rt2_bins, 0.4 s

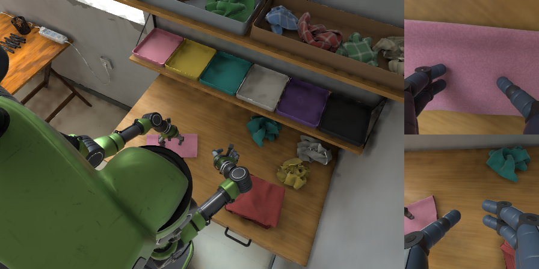R 511 -223 981, 72 19 -67, 20 -98 -7, 28, tips 0 -23 146, 12 22 146, -12 22 146. L 518 83 789, 0 0 -100, 48 -87 0, 68, tips 0 43 146, 12 -42 147, -12 -42 147. Base. Camera 4 -354 2017, 45 22 -86, 46 -89 1

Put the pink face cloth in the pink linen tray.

0 128 128 128 128 128 128 198 128 128 128 128 128 128 128 128 128 129 128 122 128 128 128 118 128 128 128 128 128 128 128 128 128 128 128 128
